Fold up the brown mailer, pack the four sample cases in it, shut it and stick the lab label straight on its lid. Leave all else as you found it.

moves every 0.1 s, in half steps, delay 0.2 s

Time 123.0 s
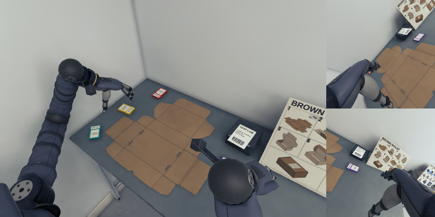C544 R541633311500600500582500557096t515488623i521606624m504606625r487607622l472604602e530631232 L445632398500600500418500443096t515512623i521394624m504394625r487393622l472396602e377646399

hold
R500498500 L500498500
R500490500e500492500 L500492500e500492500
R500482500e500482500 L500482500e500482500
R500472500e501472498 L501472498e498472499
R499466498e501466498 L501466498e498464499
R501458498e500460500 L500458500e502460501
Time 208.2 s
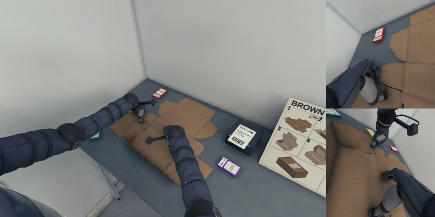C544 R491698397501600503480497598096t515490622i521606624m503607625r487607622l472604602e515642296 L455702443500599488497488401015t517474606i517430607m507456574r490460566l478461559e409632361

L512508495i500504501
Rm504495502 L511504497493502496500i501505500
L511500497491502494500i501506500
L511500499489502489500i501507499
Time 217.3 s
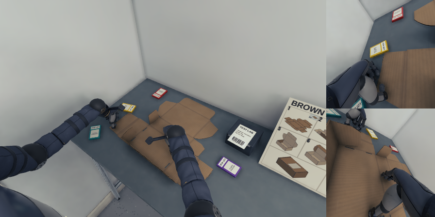C544 R491698397501600503480497598096t516489622i521606624m504606625r487607622l472604602e515642296 L419702435503599485497485401016t517474606i517429609m507456574r490460566l478461559e374645351

Rt503502501 L512500501480504480500i501507498
L512500501480502480500i502508497
R501540488 L511498499479502478500i502509497
L511494497479502478500
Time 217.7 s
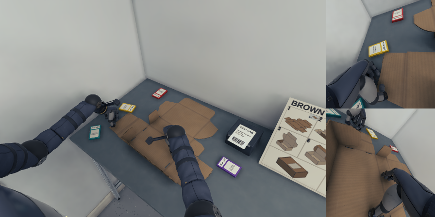C544 R491698397501600503480497598096t516489622i521606624m504606625r487607622l472604602e515642296 L419701435515595473494473404016t517474606i516430610m507456574r490460566l478461559e374643354

L513488497484502483500i502509496
L516484494490502489500i502509496
L521476491i502509497
Rm503498503 L527472484
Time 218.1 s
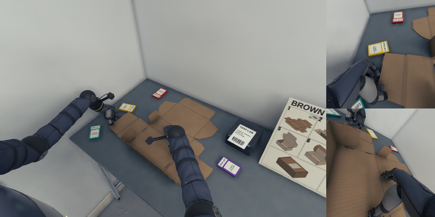C544 R491698397501600503480497598096t516488622i521606624m504605625r487607622l472604602e515642296 L419697435526589463490465407014t517473606i517432607m507456574r490460566l478461559e374641356

L532470480
L536470472496504499500
Rm503499502 L542476466i500502502
L537484469495502503500i499500503
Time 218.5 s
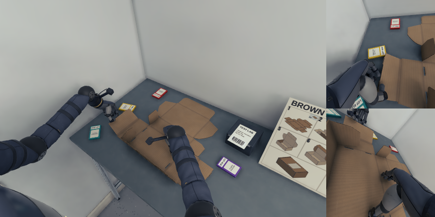C544 R491698397500600504480496598096t516489622i521606624m505605626r487607622l472604602e515642295 L424689432527589464490465407011t517473606i519438604m507456574r490460566l478461559e373641355

R499542489m502499501 L515500491496504515500i499498504
L487516517494506530500i499496504
L470522534495506536500i499495504
L467526537495506534500i499494504
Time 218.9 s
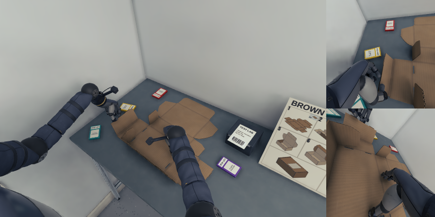C544 R491698397500600503480497598096t516490622i521606624m505606626r487607622l472604602e515642295 L426686430517591462491463408011t517473606i518439606m507456574r490460566l478461559e375640357

Rm501499501 L467538537497504526500i499496502
L470548535498502514500i500498499
L482538522500500506500
Rm501499501 L493518511i500500499
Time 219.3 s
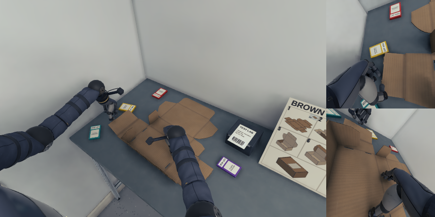C544 R491698397500600503480497598096t516489622i521606624m504606626r487607622l472604602e514642296 L418693436500591459496459409014t517473606i517433609m507456574r490460566l478461559e380635363

L500506506
hold
Rm502500501
L503504505
R501540490
